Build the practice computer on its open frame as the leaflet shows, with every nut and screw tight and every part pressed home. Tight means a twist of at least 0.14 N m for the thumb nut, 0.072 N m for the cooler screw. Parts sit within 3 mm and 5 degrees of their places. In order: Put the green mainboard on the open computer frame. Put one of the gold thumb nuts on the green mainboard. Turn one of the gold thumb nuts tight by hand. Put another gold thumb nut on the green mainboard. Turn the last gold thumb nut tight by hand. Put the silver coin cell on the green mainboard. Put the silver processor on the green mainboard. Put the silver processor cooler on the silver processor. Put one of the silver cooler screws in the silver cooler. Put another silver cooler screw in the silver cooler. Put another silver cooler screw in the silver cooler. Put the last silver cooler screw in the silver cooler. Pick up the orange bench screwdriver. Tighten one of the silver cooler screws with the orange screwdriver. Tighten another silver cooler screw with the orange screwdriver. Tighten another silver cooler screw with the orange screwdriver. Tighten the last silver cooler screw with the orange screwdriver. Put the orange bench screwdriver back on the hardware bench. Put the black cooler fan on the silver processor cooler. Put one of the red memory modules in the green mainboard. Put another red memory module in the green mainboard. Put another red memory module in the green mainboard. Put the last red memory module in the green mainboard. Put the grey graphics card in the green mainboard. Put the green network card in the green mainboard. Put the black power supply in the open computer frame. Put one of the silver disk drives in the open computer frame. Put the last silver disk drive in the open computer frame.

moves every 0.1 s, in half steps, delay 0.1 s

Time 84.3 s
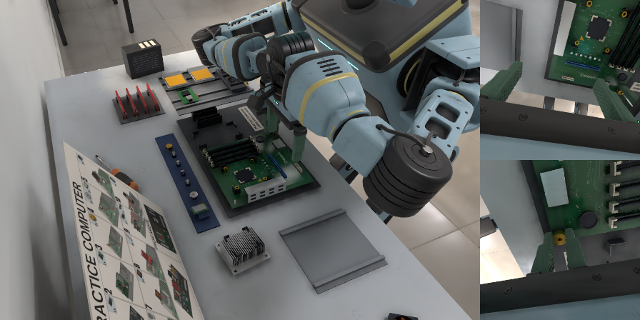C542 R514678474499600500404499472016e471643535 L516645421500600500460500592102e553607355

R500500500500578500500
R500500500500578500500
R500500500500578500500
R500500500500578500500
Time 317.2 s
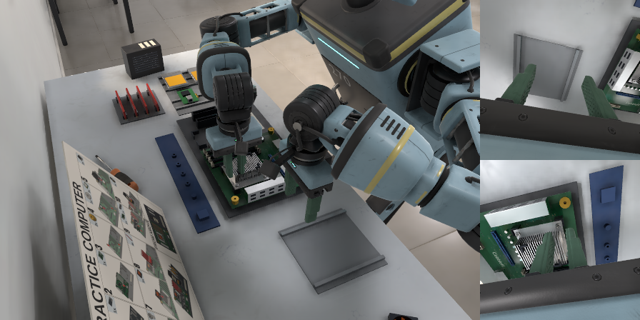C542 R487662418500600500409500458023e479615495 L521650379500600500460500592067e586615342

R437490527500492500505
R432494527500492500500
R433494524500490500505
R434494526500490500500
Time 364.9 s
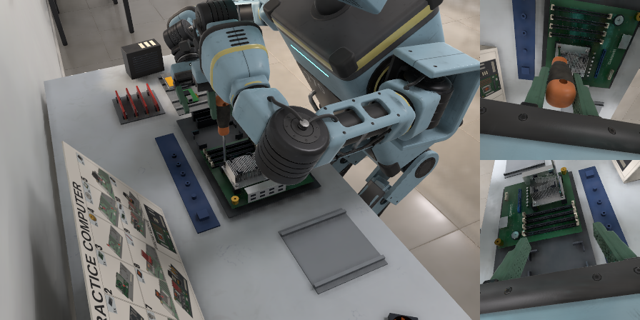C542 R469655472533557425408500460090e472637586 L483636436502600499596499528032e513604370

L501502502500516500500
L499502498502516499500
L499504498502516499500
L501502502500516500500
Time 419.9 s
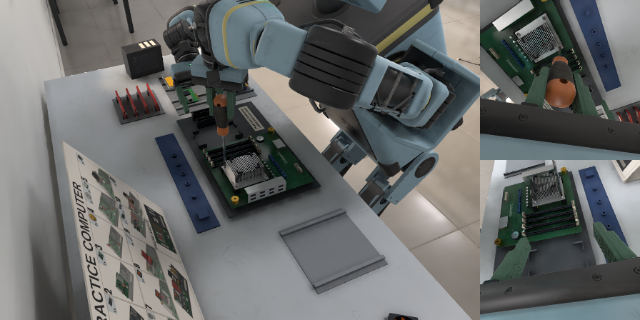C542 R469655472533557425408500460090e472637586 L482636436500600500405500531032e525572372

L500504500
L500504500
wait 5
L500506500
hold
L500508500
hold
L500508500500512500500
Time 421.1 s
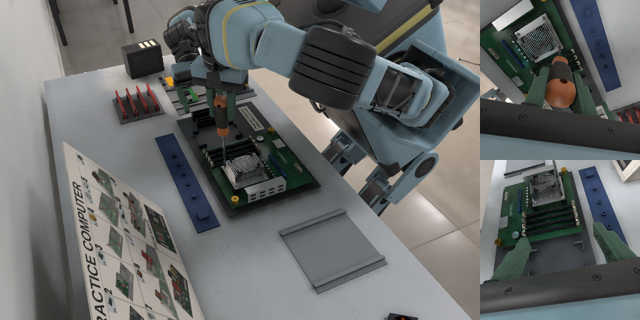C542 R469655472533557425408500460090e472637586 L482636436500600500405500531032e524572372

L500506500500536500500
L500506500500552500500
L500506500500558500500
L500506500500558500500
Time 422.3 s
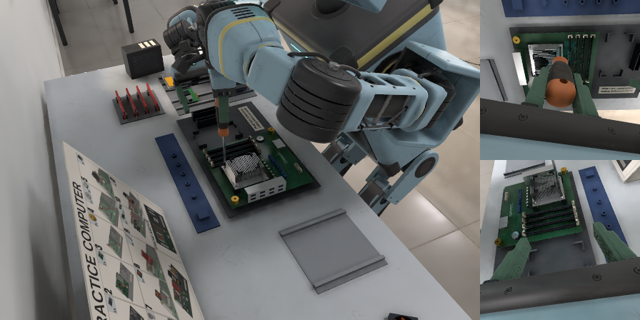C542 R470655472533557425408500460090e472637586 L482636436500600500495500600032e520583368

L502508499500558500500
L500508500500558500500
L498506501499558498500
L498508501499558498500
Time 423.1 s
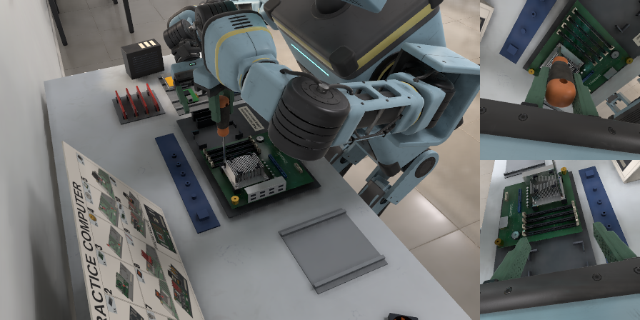C542 R469655472533557425408500460090e472637586 L482636436501600500573500568032e517591368

L502508499500558500500
L498508501499558498500
L498508501499558498500
L498508501499558498500
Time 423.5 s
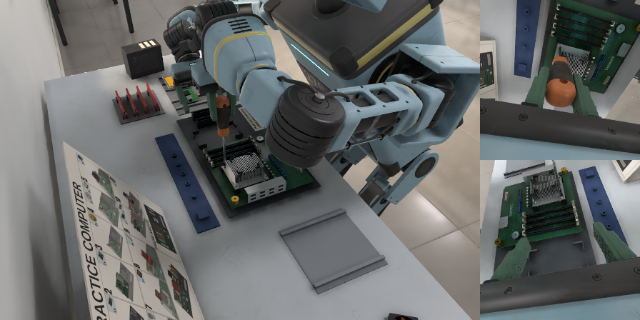C542 R469655472533557425408500460090e472637586 L482636436501600499595500531032e516594368

L500508496502558499500
L500508496502558499500
L502508499500558500500
L499508503497558499500
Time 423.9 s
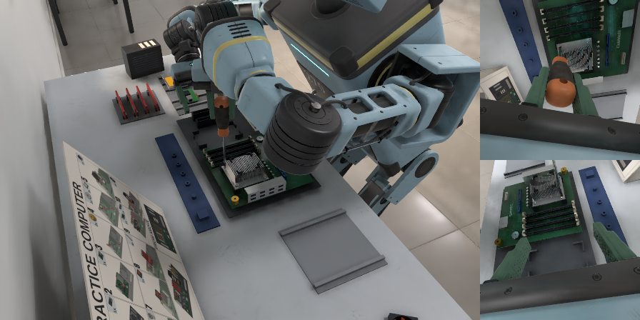C542 R469655472533557425408500460090e472637586 L483636436500600499599500488032e515597368

L498508501499558498500
L502508499500558500500
L499508498502558499500
L500508496502558499500
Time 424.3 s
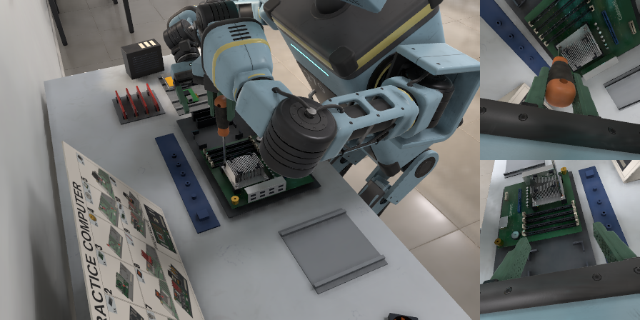C542 R470655472533557425408500460090e472637586 L483636436500600499585499448032e514600368

L502508499500558500500
L502508499500558500500
L498508501499558498500
L498508501499558498500
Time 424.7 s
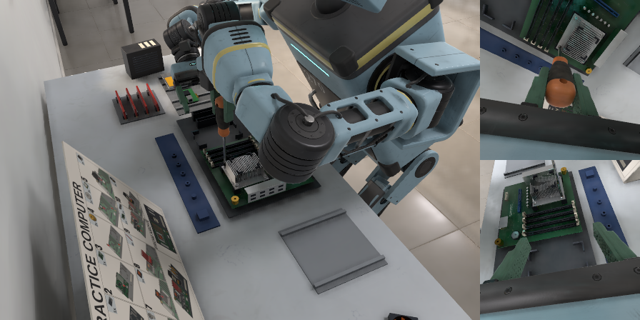C542 R469655472533557425408500460090e472637586 L483636436499600499555499416032e514602369

L498508501499558498500
L500508496502558499500
L501508497502558499500
L502508499500558500500
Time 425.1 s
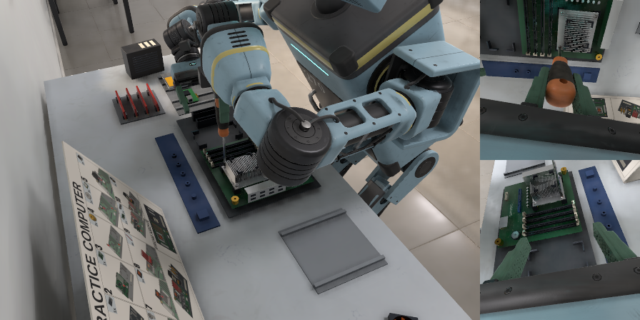C542 R469655472533557425408500460090e472637586 L483636435499600499515499401032e513605369

L498508501499558498500
L498508501499558498500
L498508501499558498500
L502502499500542500500
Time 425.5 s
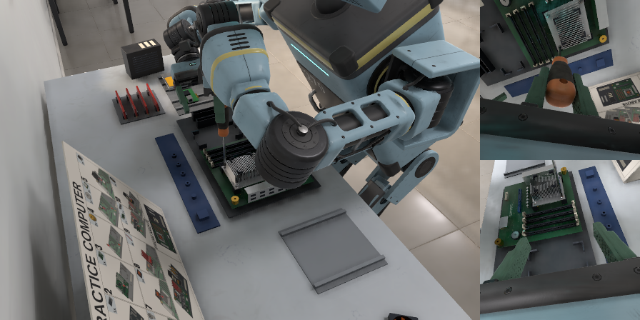C542 R469655472533557425408500460090e472637586 L482636436499600499472498404032e512607370

L502498499
L498496497502498499500
L500496500500490500500
L500498500500492500500
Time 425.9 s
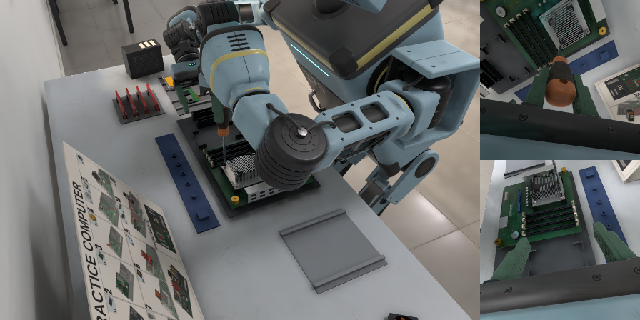C542 R469655472533557425408500460090e472637586 L482636435499600499468499405032e512607370

L500496500
hold
L500494500
hold
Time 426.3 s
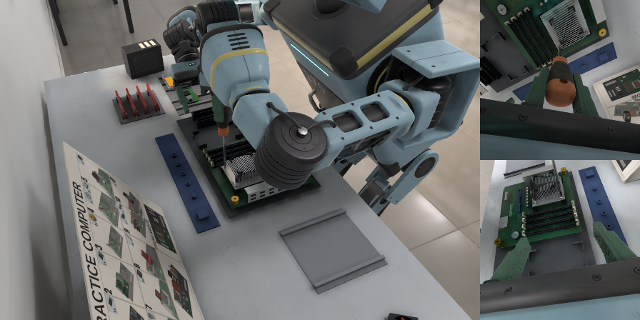C542 R469655472533557425408500460090e472637586 L482635435499600499469499405032e512607370

hold
hold
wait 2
Le502490499
hold
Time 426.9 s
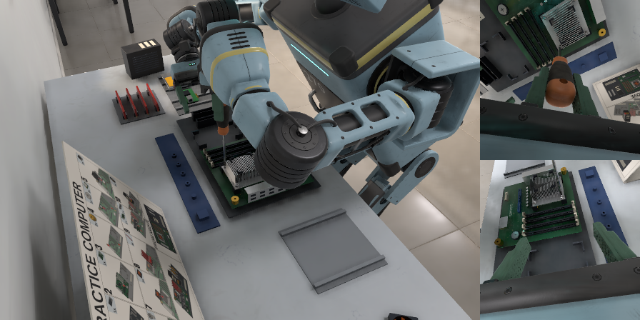C542 R469655472533557425408500460090e472637586 L482635435499600499469499405032e512606370

L502498499500480500500e509468495
L500498500500448500500e522430489
L500500500500424500500e522426494
L498500501500416500500
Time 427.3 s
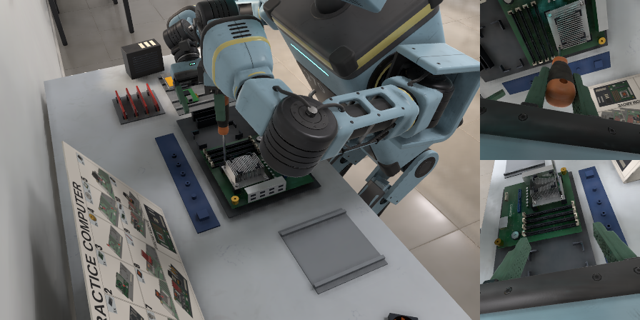C542 R469655472533557425408500460090e472637586 L482635435500600499503499400032e516594368

L498500501500416500500e507476500
L500500500500416500500
L501498502498416501500
L501500502498416501500e507480500
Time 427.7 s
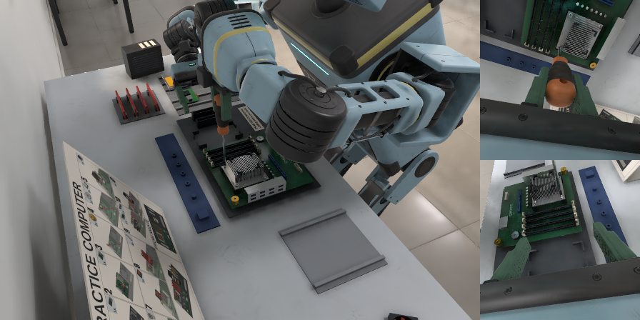C542 R469655472533557425408500460090e472637586 L482635436500600498562499422032e517590368

L502498499501416502500
L502500499501416502500
L499500498500416500500e507480503
L500500500500418500500
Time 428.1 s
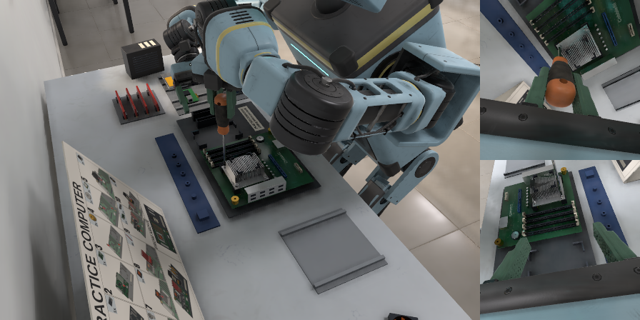C542 R469655472533557425408500460090e472637586 L482635436500600499597499475032e519586368

L500498500500416500500
L500500500500416500500
L500500500500416500500
L500498500500416500500
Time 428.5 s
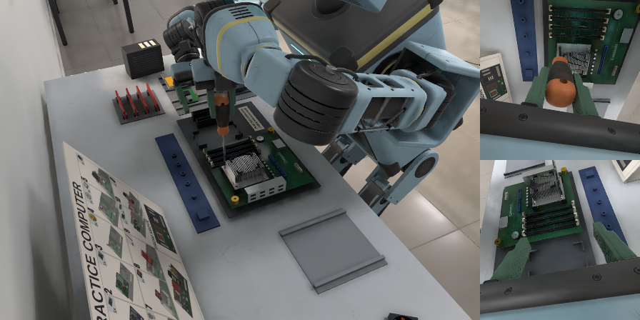C542 R469655472533557425408500460090e472637586 L482635436501600499593500538032e520583369

L498498501500416500500
L502498499501416502500e509478504
L500500500500416500500
L498500501500416500500
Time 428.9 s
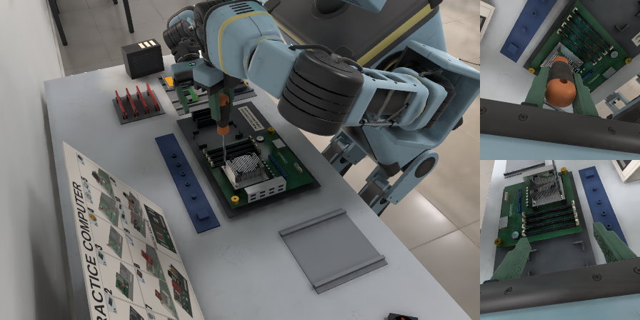C542 R469655472533557425408500460090e472637586 L482635436501600500552500586032e522579370

L500500500500436500500e508480505
L502498499501468502500
hold
hold
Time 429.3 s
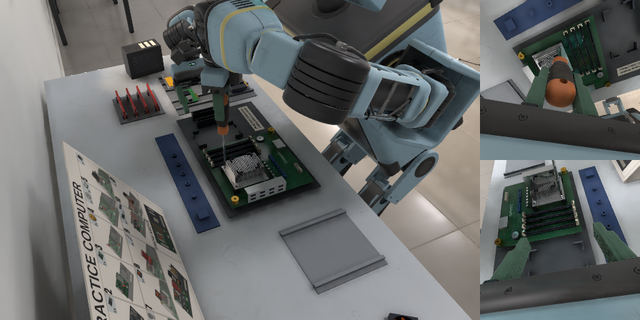C542 R469655472533557425408500460090e472637586 L482635436500600500524500597032e523576370

L500500500
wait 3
L500502500
L500506500
L500506500
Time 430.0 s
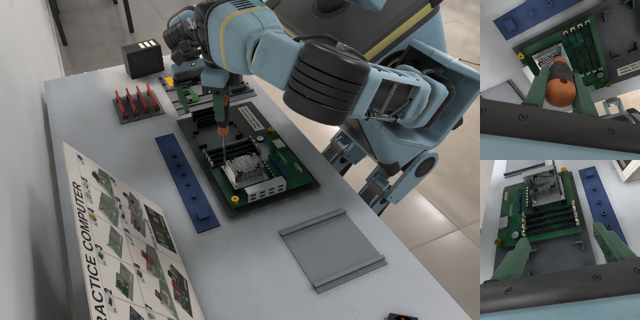C542 R469655472533557425408500460090e472637586 L482636436500600500524500597032e523576370

L500504500
L500504500
L500506500
L500506500
hold
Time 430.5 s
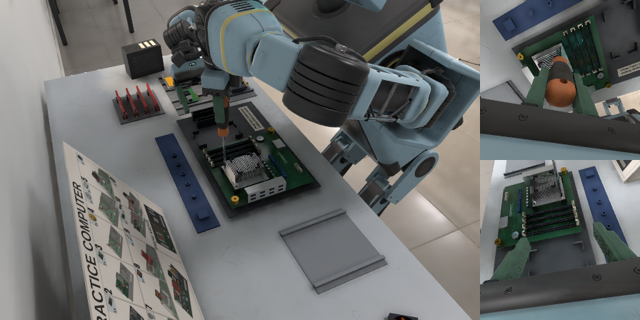C542 R469655472533557425408500460090e472637586 L482636436500600500524500597032e522577370

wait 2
L500504500
L500506500
hold
L500508500
hold
L498508501499512498500
L498508501499534498500
L502508499500548500500
L502506499500552500500
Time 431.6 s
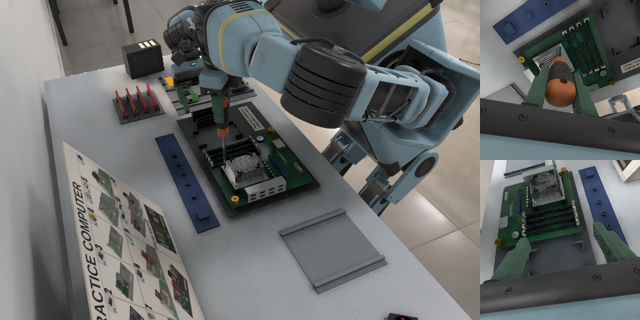C542 R469655472533557425408500460090e472637586 L482636436501600499540500592032e521579370

L502508499500554500500
L498508501499554498500
L497508499501554497500
L501508497502554499500
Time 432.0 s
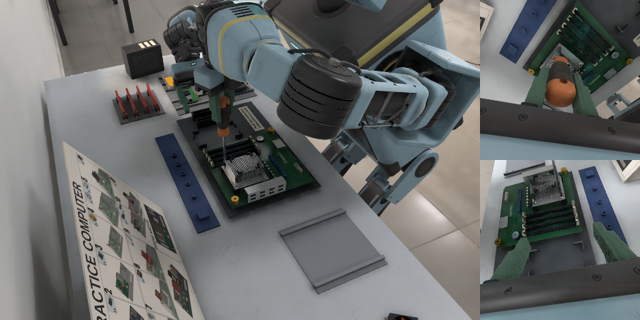C542 R470655472533557425408500460090e472637586 L482636436501600499572500569032e520583369

L502508499500552500500
L502506499500552500500
L498506501499554498500
L498508501499554498500
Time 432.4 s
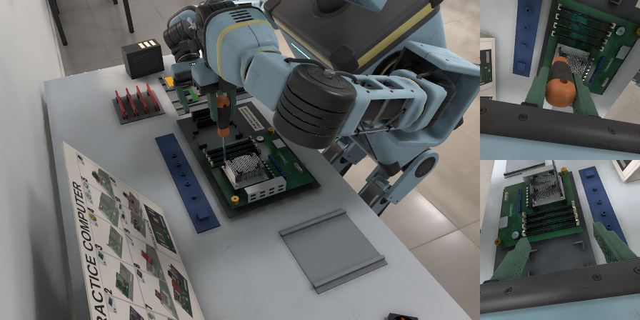C542 R469655472533557425408500460090e472637586 L483636436500600499593500536032e519586368

L502508499500554500500
L501508497502554499500
L501508497502552499500
L498508501499552498500
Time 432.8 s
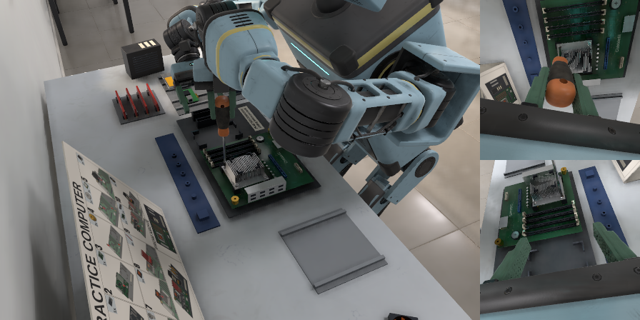C542 R470655472533557425408500460090e472637586 L483636436500600499600500496032e518590368

L498508501499554498500
L502506499500554500500
L502508499500554500500
L502508499500554500500
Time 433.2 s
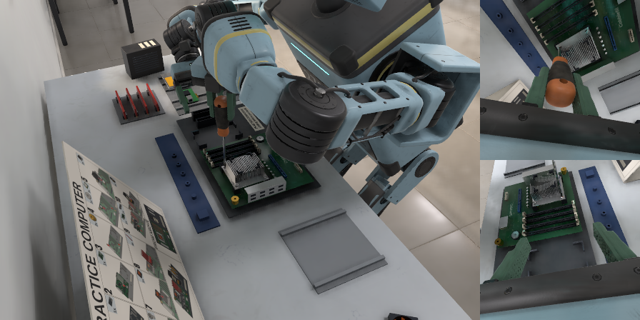C542 R469655472533557425408500460090e472637586 L483636436500600499588500453032e517593368

L498508501499554498500
L497508499501554497500
L497508499501552497500
L502508499500554500500
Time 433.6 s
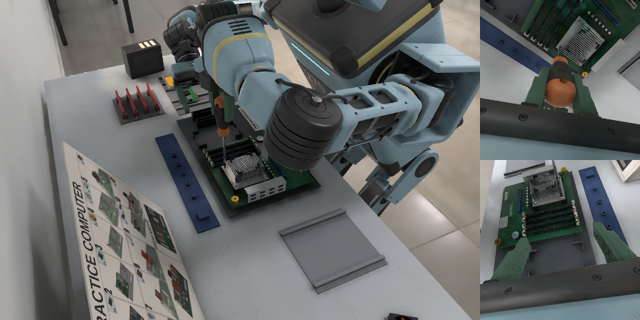C542 R469655472533557425408500460090e472637586 L482636436500600499567499425032e515596368

L500506500500554500500
L502508499500554500500
L502508499500554500500
L498508501499554498500
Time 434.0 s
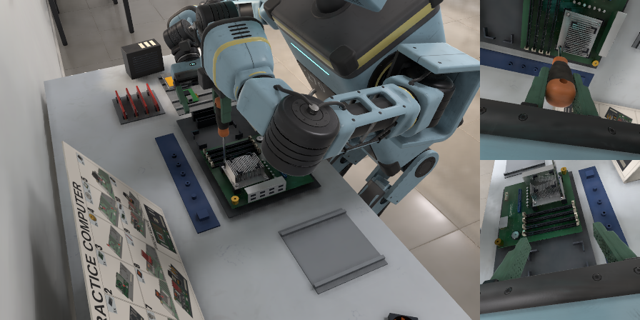C542 R469655472533557425408500460090e472637586 L483636436499600499532499405032e515598368

L498508501499552498500
L502508499500552500500
L501508497502554499500
L497506499501554497500
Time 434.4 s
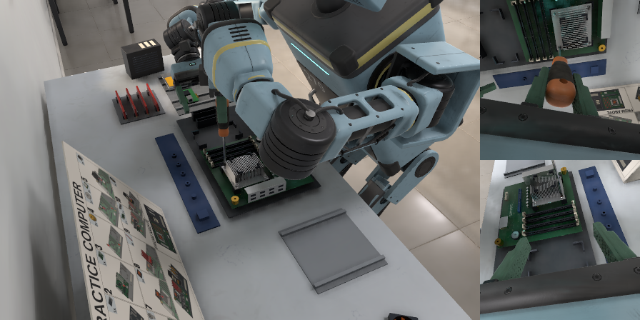C542 R469655472533557425408500460090e472637586 L483636436498600499493499400032e514601368

L498502501499540498500
L500498500500514500500
L500496500500496500500
L500498500500492500500
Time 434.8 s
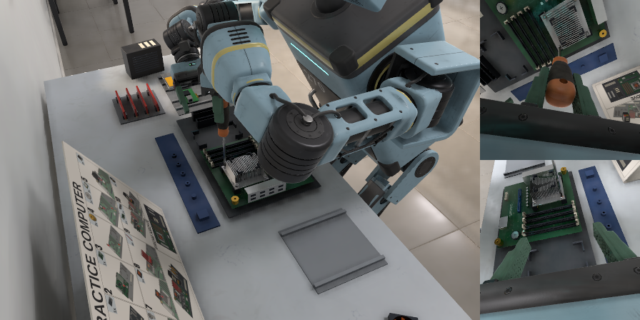C542 R469655472533557425408500460090e472637586 L482636436499600499472499404032e514602369

L500498500500494500500
L500496500
L500494500
L500494500
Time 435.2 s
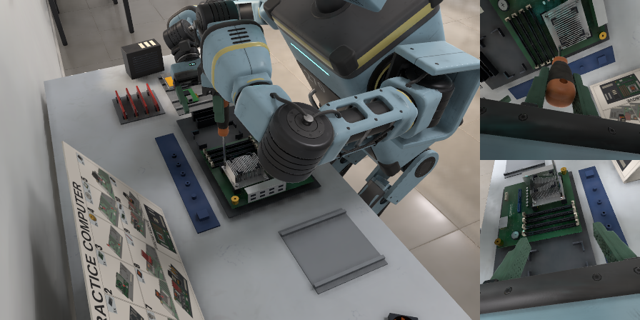C542 R469655472533557425408500460090e472637586 L482636436499600499476499403032e514601369

hold
hold
hold
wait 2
Le502492496
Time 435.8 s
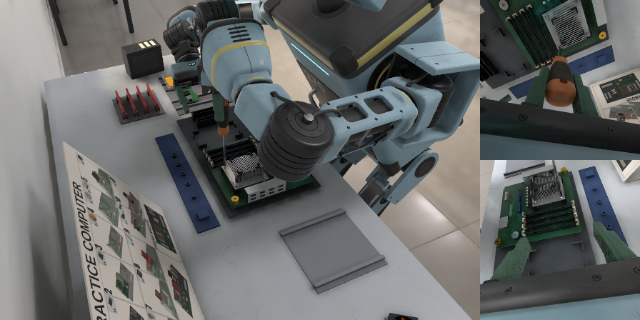C542 R469655472533557425408500460090e472637586 L482635436499600499476499403032e514601369

hold
L500500500500480500500e510470497
L500500500500446500500e517444497
L500498500500424500500e517450497
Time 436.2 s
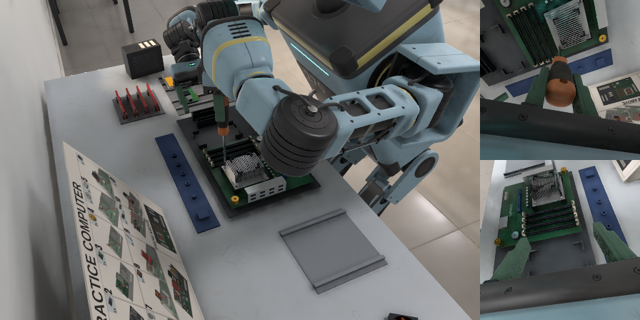C542 R469655472533557425408500460090e472637586 L482635436499600499502499400032e516594368

L500498500500418500500
L500500500500416500500
L501498497501416502500e507480500
L499498498500416500500
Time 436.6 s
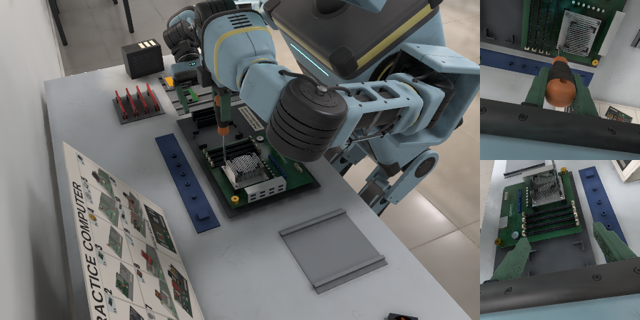C542 R469655472533557425408500460090e472637586 L482635435500600499555499416032e518589368

L501500502500416500500
L500502500500416500500e507480503
L501500502498416501500
L502498499500416500500
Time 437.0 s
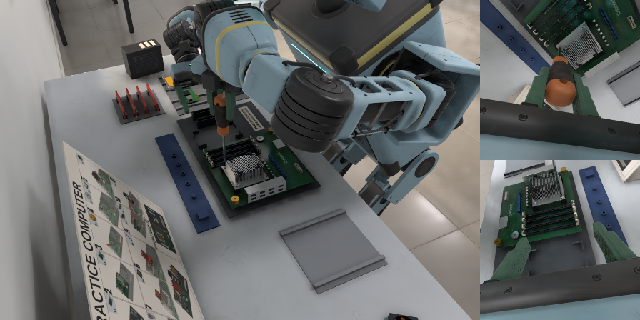C542 R469655472533557425408500460090e472637586 L482635436500600498594499466032e519585369

L500498500500416500500
L498500501500416500500
L500500500500416500500
L500500500500418500500
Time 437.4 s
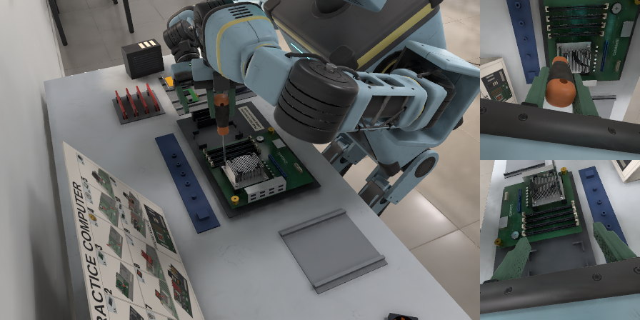C542 R469655472533557425408500460090e472637586 L482635436501600499596499529032e520582369

L502498499501416502500
L501498502498416501500e509476504
L500500500500416500500
L498500501500416500500e510476505
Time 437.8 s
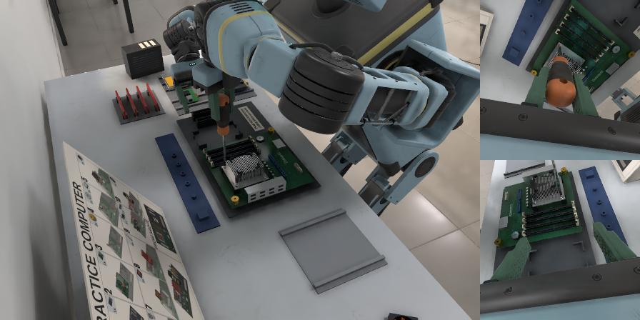C542 R469655472533557425408500460090e472637586 L482635436501600499560500580032e522578370

L497500499500416500500
L499498498500436500500
L502500499501468502500
hold
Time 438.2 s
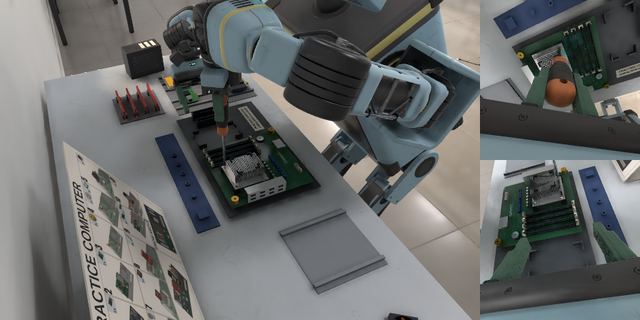C542 R469655472533557425408500460090e472637586 L482635436501600500518500598032e523575370

hold
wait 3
L502502499
L500504500
L500506500
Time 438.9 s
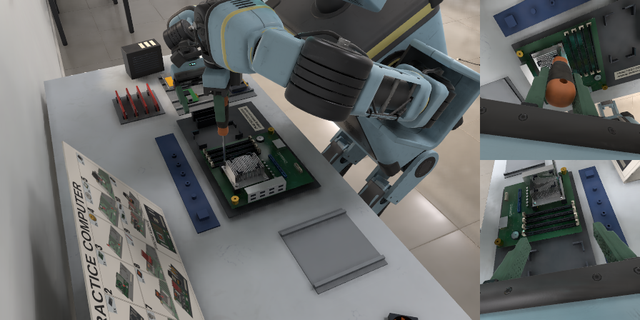C542 R469655472533557425408500460090e472637586 L483636435500600500518500598032e523575370

hold
L500504500
L500506500
L498506501499500498500
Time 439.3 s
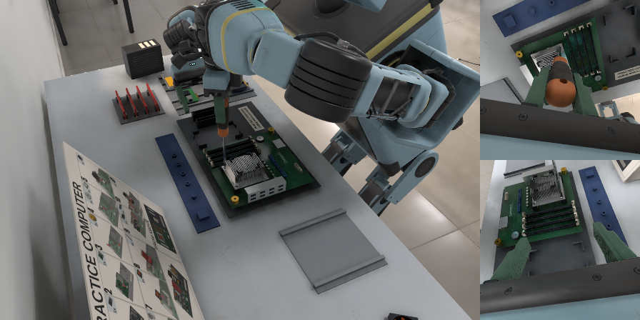C542 R469655472533557425408500460090e472637586 L482636436500600500518500598032e523575370

L498504501
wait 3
L500506500
hold
L500508500
hold
L502508499500512500500
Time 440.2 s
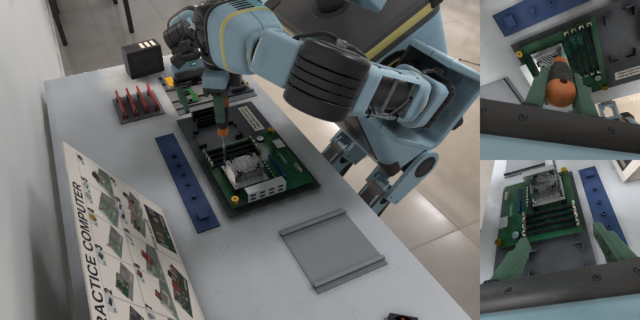C542 R469655472533557425408500460090e472637586 L482636436501600500518500598032e523575370

L502508499500534500500
L502508499500548500500
L498506501499552498500
L498508501499554498500
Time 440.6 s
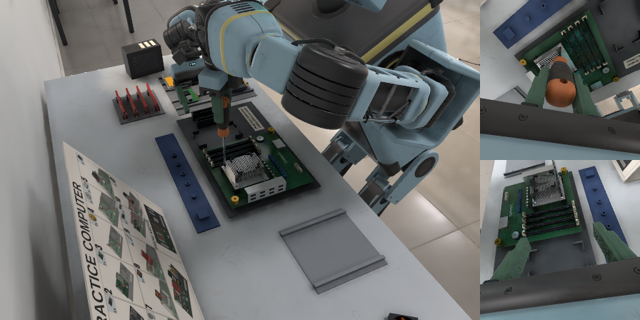C542 R469655472533557425408500460090e472637586 L482636436501600500547500588032e521578370

L502508499500554500500
L502508499500552500500
L500508496502554499500
L497508499501554497500
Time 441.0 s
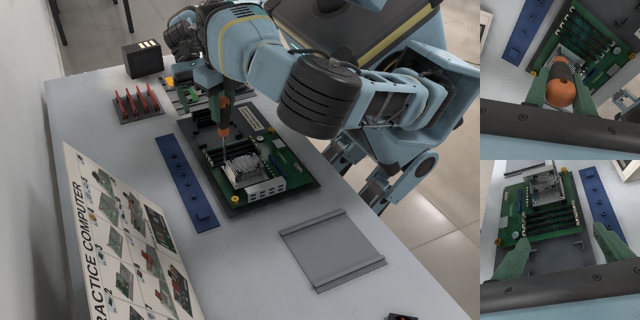C542 R469655472533557425408500460090e472637586 L482636436501600500581500559032e520582368

L498508501499552498500
L502508499500554500500
L502508499500554500500
L502506499500554500500
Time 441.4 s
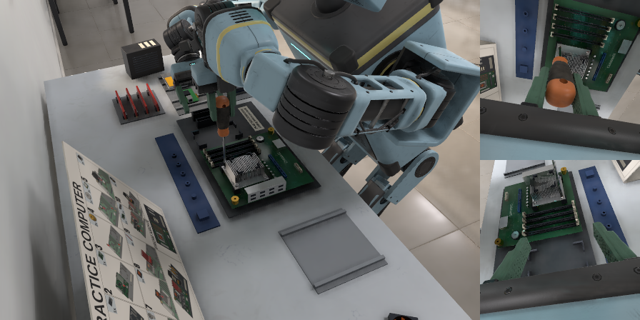C542 R469655472533557425408500460090e472637586 L483636436500600499596500528032e519586368

L498508501499554498500
L498508501499554498500
L500500500500496500500
hold
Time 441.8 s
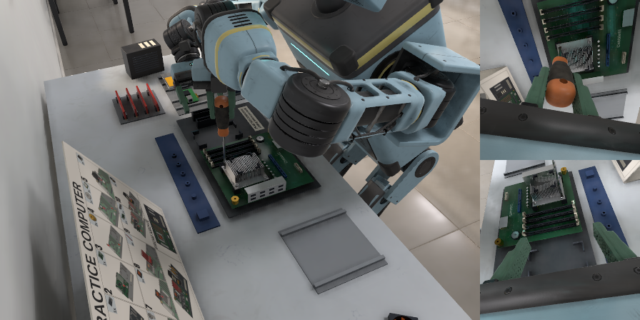C542 R469655472533557425408500460090e472637586 L482636436501600499600500505032e518588368

hold
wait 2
L498494501
L498488501
L500480500
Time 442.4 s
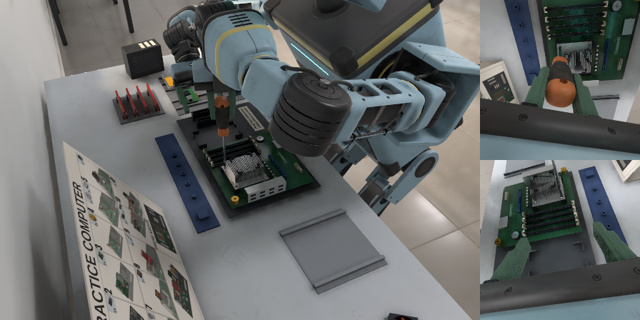C542 R469655472533557425408500460090e472637586 L482636436500600499600500510032e518588368

L500472500e507480503
L498462501
L500456500
L510458497
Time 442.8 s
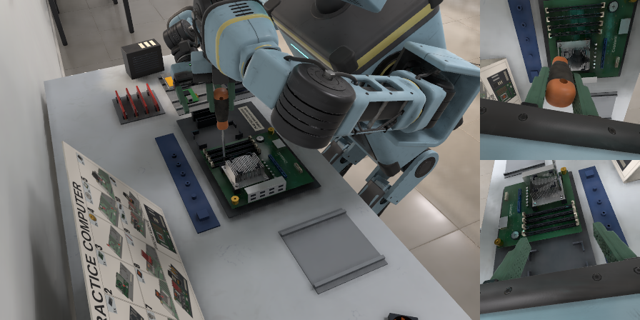C542 R469655472533557425408500460090e472637586 L482629436500600499600500510032e519583369

L519464493
L534478487
L545492482
L551500481
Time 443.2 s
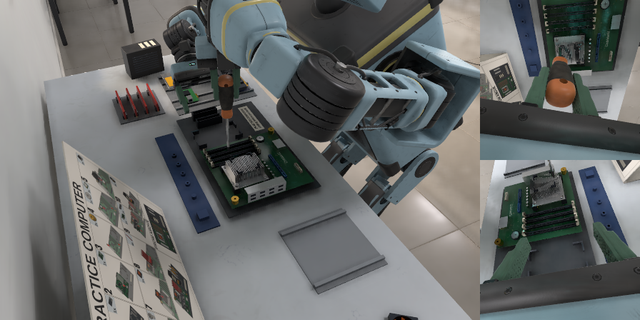C542 R469655472533557425408500460090e472637586 L488623434500600499600500510032e523581366

L552500482e534494468
L552500482
L550500479502500499500
L548500478
